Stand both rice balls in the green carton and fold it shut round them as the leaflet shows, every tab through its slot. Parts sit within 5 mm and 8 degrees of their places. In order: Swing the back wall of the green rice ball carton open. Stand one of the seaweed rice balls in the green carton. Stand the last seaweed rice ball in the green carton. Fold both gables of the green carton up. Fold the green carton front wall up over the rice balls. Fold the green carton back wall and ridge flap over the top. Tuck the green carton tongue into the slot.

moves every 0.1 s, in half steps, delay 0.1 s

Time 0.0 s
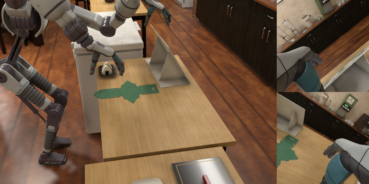C531 R458661566500600500600500502119t521487652i530630654m506630655e358523579 L527649706500600500400500498119t521513652i530370654m506370654e443672766

hold
Ri499500500m500498500
Ri497500500m500476498
Ri494500500m501446482
Ri493500499m502434454
Rm502454449
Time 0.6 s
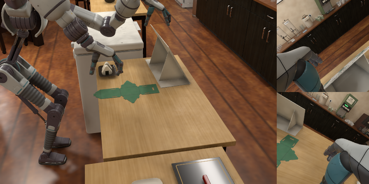C531 R458661566500600500600500502108t521486652i527630653m506601650e358523579 L527649706500600500400500498119t521513652i530370654m506370654e443672766

Rm502481465
hold
Rm500498492
Rm500500494
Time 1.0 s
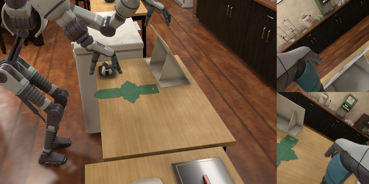C531 R458661566500600500600500502084t521486652i522626654m508555599e358522579 L527649706500600500400500498119t521513652i530370654m506370654e443672766

Rm500500496
R499502498
R500502496500502500500
R500504491499504498500
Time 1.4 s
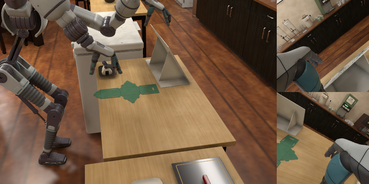C531 R458661566500600500600500502083t521486652i522626654m508554593e358523579 L527649706500600500400500498119t521513652i530370654m506370654e443672766

R499506489501504497500
R498508488501506497500
R499510485498508496500
R500512482498508496500
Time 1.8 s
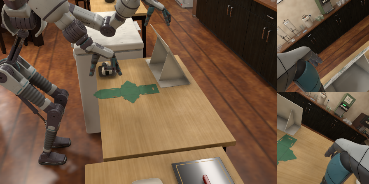C531 R458662563502600500600498498083t521486652i522626654m508554593e355526575 L527649706500600500400500498119t521513652i530370654m506370654e443672766

R499516480500510496500
R501518479500510496500
R499520480500512496500
R498522479500512496500
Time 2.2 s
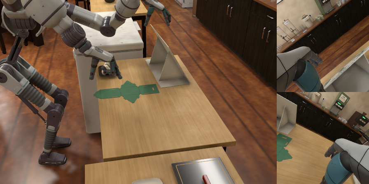C531 R458666559505600499599495491083t521486652i522626654m508554593e351532567 L527649706500600500400500498119t521513652i530370654m506370654e443672766

R498524479500514496500
R498528479500514496500
R502530481500514496500
R502534483500516496500
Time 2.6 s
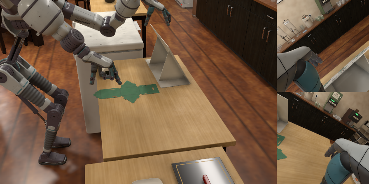C531 R458671555508600499598492481083t521486652i522625654m508554593e345542557 L527649706500600500400500498119t521513652i530370654m506370654e443672766

R502536486500516496500
R502540490500516496500
R503542494501516497500e476578449
R505542497503516496500e479584450
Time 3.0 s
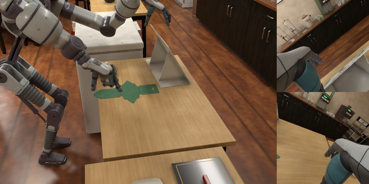C531 R458678552510599499595490471083t521486652i522625654m508554593e342552549 L527649706500600500400500498119t521513652i530370654m506370654e443672766

R508544503503516496500e483586455
R509544509502516499500e490590458
R512546514503516501500e495594460
R514544518502514499500e502594465
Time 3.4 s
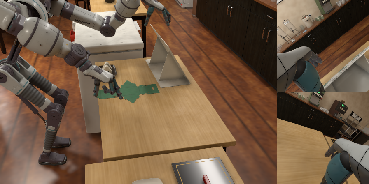C531 R460689553512599500590490458083t521486652i522625654m508554593e338575537 L527649706500600500400500498119t521513652i530370654m506370654e443672766

R515544524500514500500e506596468
R517542532501514502500e513598473
R519540537503514501500e518598477
R521540541504512503500e522598482
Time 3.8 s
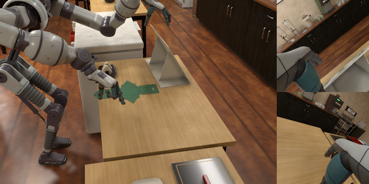C531 R463698559511599501585491448083t521486652i522625654m508554593e340595531 L527649706500600500400500498119t521513652i530370654m506370654e443672766

R524536546502510504500e529596487
R522534552502510504500e531596491
R525526557502510504500
R527520560501508502500
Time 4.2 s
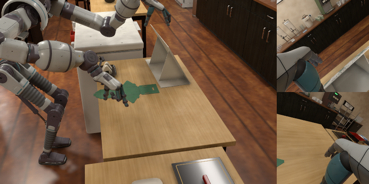C531 R467705567509600502581494442083t521486652i522625654m508554593e345611530 L527649706500600500400500498119t521513652i530370654m506370654e443673766

R523522562502506504500
R524514564502506504500
R525510566500506504500e551576512
R524508569500504504500e556570516
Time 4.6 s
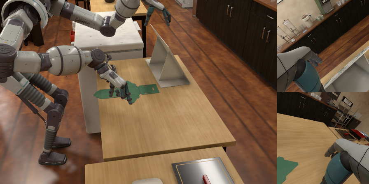C531 R473709582507600504578497437083t521486652i522625654m508554593e357633531 L527649706500600500400500498119t521513652i530370654m506370654e443672766

R524502569499502503500e555564519
R519500567499502503500e555560523
R518494565499504503500e556556525
R517492563500502504500e558550529
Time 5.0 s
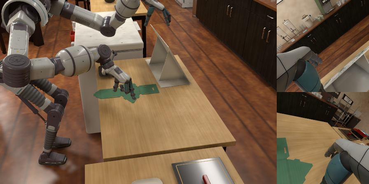C531 R477709597505600503576499435083t521486652i522625654m508554593e369646536 L527649706500600500400500498119t521513652i530370654m506370654e443672766

R516490561498500505500e555546528
R514488558e551544530
R512488554498502501500e549536529
R511486551498502501500e549530529
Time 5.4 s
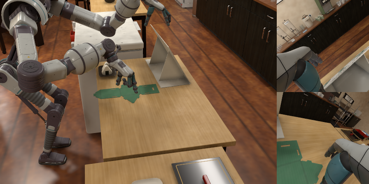C531 R480707610502600503576500435083t521486652i522625654m508554593e380655542 L527649706500600500400500498119t521513652i530370654m506370654e443672766

R509486547497500504500e546526528
R510486545e542522525
R507486539
R504488534498500501500
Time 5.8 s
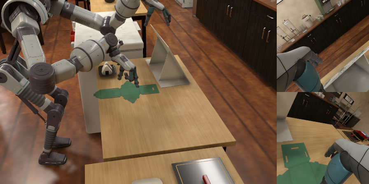C531 R482704618501600502576500434083t521486652i522625654m508554593e387658547 L527649706500600500400500498119t521513652i530370654m506370654e443672766

R504488529
R504490525498500501500
R503492519
R501494515
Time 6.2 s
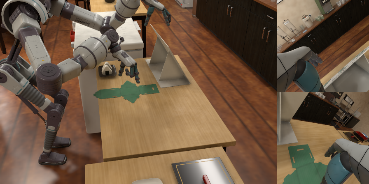C531 R483701625501600500575500434083t521486652i522625654m508554593e393662551 L527649706500600500400500498119t521513652i530370654m506370654e443672766

R500496509
R500498504
hold
hold
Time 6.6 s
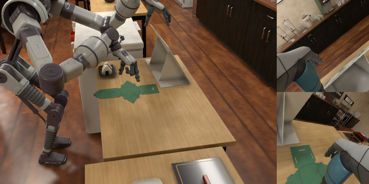C531 R483701627500600500575500434083t521486652i522625654m508554593e394663552 L527649706500600500400500498119t521513652i530370654m506370654e443672766

hold
R502516499t500503501i500496501
R502534499498500501500t500506501i500493500
R499552498t500509501i500491500
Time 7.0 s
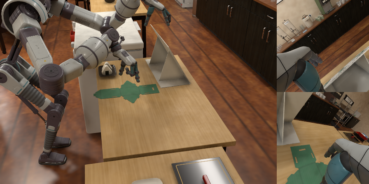C531 R483704627500600500575500434078t522489653i522620656m508554593e394664553 L527649706500600500400500498119t521513652i530370654m506370654e443672766

R498560496t500510500i500492499
R499558498t500510500i500492499e488512499
R499550498t500510500i500496500
R502540499t500506500i500495500
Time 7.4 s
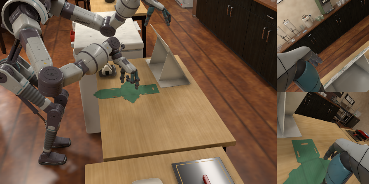C531 R483716626500600499575500434059t522502653i522610654m508554593e392667553 L527649706500600500400500498119t521513652i530370654m506370654e443672766

R500536500t500506500
R500528500t500501500i500499500
R498518501t500507500i500494500m500500498
R498508501t499502500i499500500m500500499
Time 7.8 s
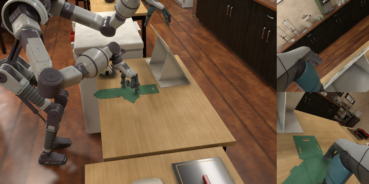C531 R483722627500600499575500434054t522507653i522607655m508554593e391669554 L527649706500600500400500498119t521513652i530370654m506370654e443672766

R500506500501500502500t500503500i500497500
Rt500507500i500494500m500500498
Rm500500496
R497506499t500504500i500497500
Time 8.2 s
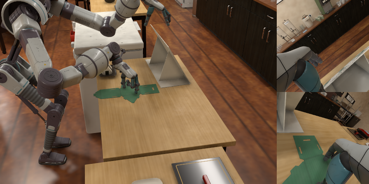C531 R483722627500600500575500434048t521511653i521605654m508554590e391669554 L527649706500600500400500498119t521513652i530370654m506370654e443673766

R496506497500496500500t500501500i500499500m500500496
R495506496501490502500
R495504494501484502500t499499500i500501500m500500499
R493504490500478500500m500500502
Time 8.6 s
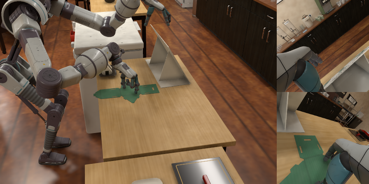C531 R482721626500600500580500440047t522512653i521604654m508555586e389667552 L527649706500600500400500498119t521513652i530370654m506370654e443673766

R492504488500470500500t500498500
R491504487501466502500m500500502
R490504485501462502500m500500502
R489504483501460502500
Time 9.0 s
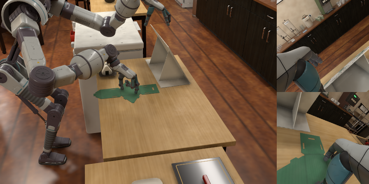C531 R481722624500600499592500460049t523511653i521606654m508554589e382661546 L527649706500600500400500498119t521513652i530370654m506370654e443673766

R489504483503460501500
R489504483503460501500m500500501
R487504484503460501500
R487504484503460501500m500500501
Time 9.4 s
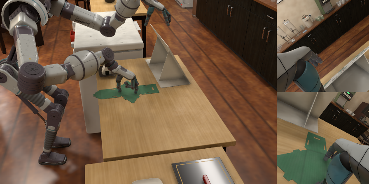C531 R479722620500600499599500488050t522511653i521607654m508554590e374652539 L527649706500600500400500498119t521513652i530370654m506370654e443673766

R490504485501460502500
R490504485501460502500
R489504483503460501500
R489504483503460501500
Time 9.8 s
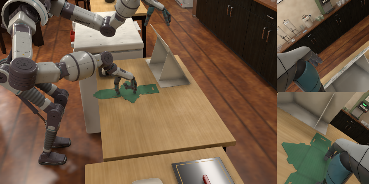C531 R477722617500600499598500518050t522511653i521608654m508554591e368645536 L527649706500600500400500498119t521513652i530370654m506370654e443673766

R489504483501460502500
R489504483501460502500
R490504485501460502500
R489504483501462502500t499499500i501499500m500500502
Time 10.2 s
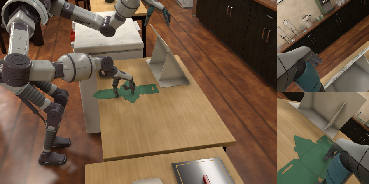C531 R475722614500600499589500545050t522511653i521607654m508554591e364639534 L527649706500600500400500498119t521513652i530370654m506370654e443673766

R500500500500500500500t499498500
Ri501498501
Rt500499500
hold
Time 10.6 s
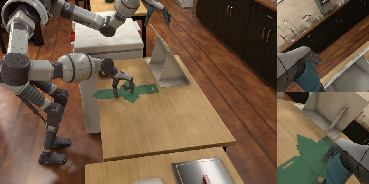C531 R475721614501600499589500545051t521509653i522606655m508554593e364639534 L527649706500600500400500498119t521513652i530370654m506370654e443672766

hold
R500500500
R498488501
R496476502500504500500t500498500i500503499
R493478504500516500500t500494500i500506499
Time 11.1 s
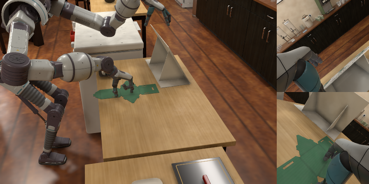C531 R475720614500600499589500545051t521509653i522606655m508554593e364639534 L527649706500600500400500498119t521513652i530370654m506370654e443673766

R490490503500526500500t500491500i500509500
R487498505500534500500t500489500i500510500
R485502506500538500500t500489500i500510500
R484502508500538500500t500489499i500510499
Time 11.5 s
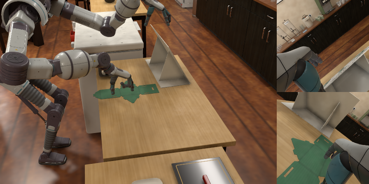C531 R472718615500600500598500522071t521496653i522620655m508554593e363639533 L527649706500600500400500498119t521513652i530370654m506370654e443672766

R482502509500538500500t500490498i500510498
R482502509498538501500t500494499
R482502509497536499500
R484502508497536499500
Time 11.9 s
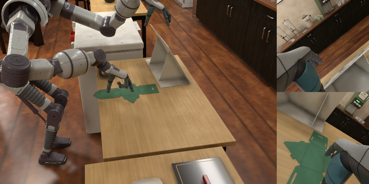C531 R469718617500600500600500498085t521486652i521629653m508554593e363641534 L527649706500600500400500498119t521513652i530370654m506370654e443672766

R484502508498538501500
R485502510498538501500
R484504508498538501500e525532514
R482504509498538501500e528532515
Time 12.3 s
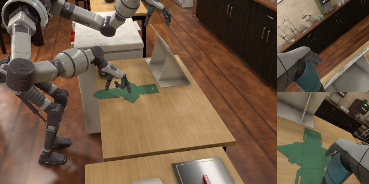C531 R465718618500600500595500470085t521486652i521629653m508554593e367647536 L527649706500600500400500498119t521513652i530370654m506370654e443672766

R484504508498538501500
R482504509498538501500
R483502511498538501500
R483502511498538501500
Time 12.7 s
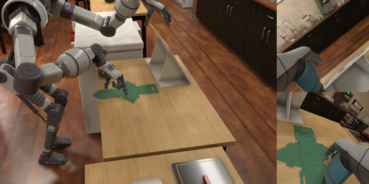C531 R461719620501600500581499441085t521487652i522629653m508554593e373657541 L527649706500600500400500498119t521513652i530370654m506370654e443672766

R484502508499536503500
R486502507499534503500
R488506506498532501500
R489512506496522502500
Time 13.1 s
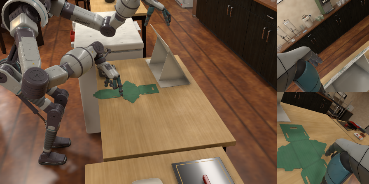C531 R458719622501600500563499422085t521487652i522629653m508554593e378665546 L527649706500600500400500498119t521513652i530370654m506370654e443672766

R493518504497512504500
R498520501499506503500e505508506
R500518500e503502501
R500510500
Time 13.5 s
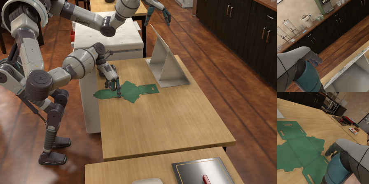C531 R457723622500600499558500419085t521486652i522629653m508554593e379668548 L527649706500600500400500498119t521513652i530370654m506370654e443672766

hold
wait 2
Rt501499500
R500504500500498500500
R500504500500494500500
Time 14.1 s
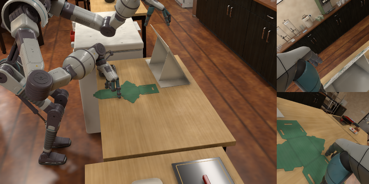C531 R457723622500600500559500419086t521486652i521630652m508554593e379668547 L527649706500600500400500498119t521513652i530370654m506370654e443673766

R498504501500490500500
R498504501500486500500
R499506503500482500500
R499506503500478500500t499501500
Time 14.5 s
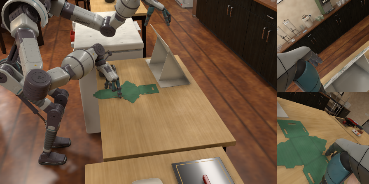C531 R457723622500600500564500424087t523485652i521630652m508554593e378666546 L527649706500600500400500498119t521513652i530370654m506370654e443673766

R498504496500472500500t498501500i501499500
R500504487500468500500
R504504473500464500500t497502501
R508504462502462499500i501498501
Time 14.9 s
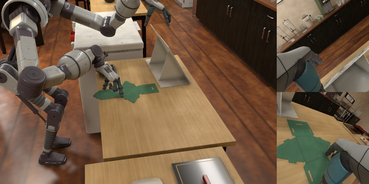C531 R458723620499600499581500441087t522484651i522629652m508554593e372658541 L527649706500600500400500498119t521513652i530370654m506370654e443673766

R509506452502462499500t498503501i501496502
R510506450502462499500i500494502
R511506452502462499500t498504501i500493502
R514506452503462501500t499504501
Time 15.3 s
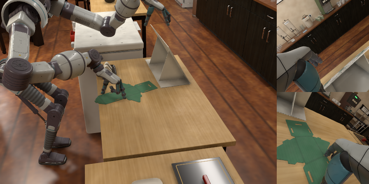C531 R460723611500600499594499465085t521484651i522625654m508554593e361643534 L527649706500600500400500498119t521513652i530370654m506370654e443673766

R515506454503464501500i500495501
R515506456503464501500t500504501i500495501
R516506460501466502500t500504501i500495501
R514506466501472502500t500505502
